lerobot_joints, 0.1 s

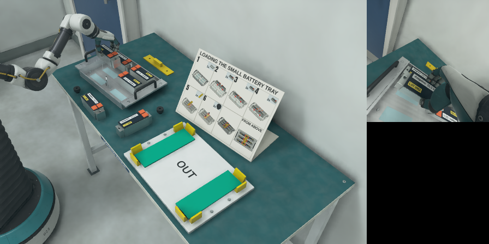R joints 41 26 81 12 -85 16, 598 -455 136, 0 0 -100, 91 -41 0, 42, tips 14 17 124, 21 74 126, 4 74 125, -13 75 122, -28 73 109. Torso joints 335. Base. Camera -618 -1399 1104, 65 29 -70, 40 -92 -1
{"j1.pos": 41.5, "j2.pos": 26.1, "j3.pos": 81.0, "j4.pos": 11.5, "j5.pos": -85.1, "j6.pos": 16.4, "grip.pos": 44, "thumb_x.pos": 14.1, "thumb_y.pos": 17.2, "thumb_z.pos": 124.3, "index_x.pos": 20.9, "index_y.pos": 74.1, "index_z.pos": 125.5, "middle_x.pos": 3.8, "middle_y.pos": 74.5, "middle_z.pos": 125.3, "ring_x.pos": -12.6, "ring_y.pos": 74.7, "ring_z.pos": 121.8, "little_x.pos": -27.5, "little_y.pos": 73.2, "little_z.pos": 109.1, "t1.pos": 334.6, "forward.pos": 0.0, "left.pos": 0.0, "turn_left.pos": 0.0}

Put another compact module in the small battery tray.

{"j1.pos": 41.0, "j2.pos": 25.5, "j3.pos": 81.2, "j4.pos": 11.1, "j5.pos": -84.6, "j6.pos": 16.0, "grip.pos": 29, "thumb_x.pos": 13.7, "thumb_y.pos": 49.3, "thumb_z.pos": 115.1, "index_x.pos": 20.3, "index_y.pos": 56.7, "index_z.pos": 121.5, "middle_x.pos": 4.7, "middle_y.pos": 64.5, "middle_z.pos": 122.9, "ring_x.pos": -12.4, "ring_y.pos": 70.9, "ring_z.pos": 121.0, "little_x.pos": -26.5, "little_y.pos": 70.5, "little_z.pos": 108.9, "t1.pos": 334.7, "forward.pos": 0.0, "left.pos": 0.1, "turn_left.pos": 0.0}
